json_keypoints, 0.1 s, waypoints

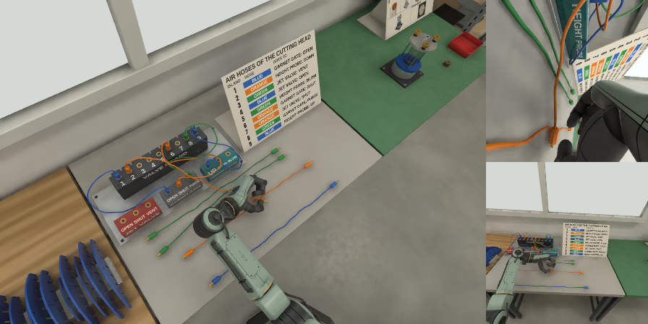R 617 -120 28, -38 -72 -58, 85 -52 8, 12, tips 22 35 129, 24 78 130, 8 53 89, -13 49 80. Base. Camera 384 187 948, 36 -30 -88, -52 -85 7
{"arm": {"points": [662.8, -34.2, 98.2, 603.5, -112.1, 27.1, 630.4, -128.5, 29.7], "thumb": [22.1, 34.9, 128.7], "index": [23.6, 78.4, 130.1], "middle": [7.8, 52.7, 89.2], "ring": [-13.2, 48.6, 80.0]}, "base": [0.0, 0.0, 0.000]}

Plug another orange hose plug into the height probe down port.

{"arm": {"points": [648.9, -39.8, 101.7, 600.6, -113.9, 19.1, 627.8, -128.1, 21.7], "thumb": [22.1, 35.5, 129.7], "middle": [7.8, 52.9, 89.3]}}
